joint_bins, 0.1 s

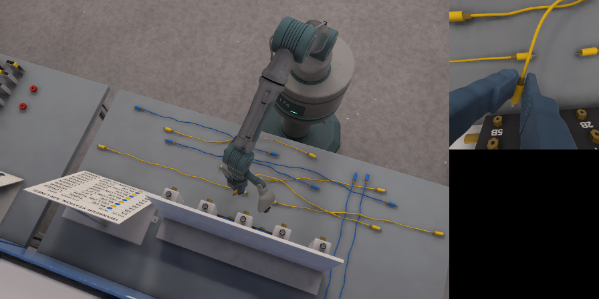R joints -7 35 91 5 48 6, 641 86 82, 9 7 -99, 4 100 8, 9. Torso joints 85. Base. Camera 946 328 1437, -27 -26 -93, -60 80 -5

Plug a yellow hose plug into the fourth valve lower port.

127 129 126 127 127 117 14 128 128 128 128
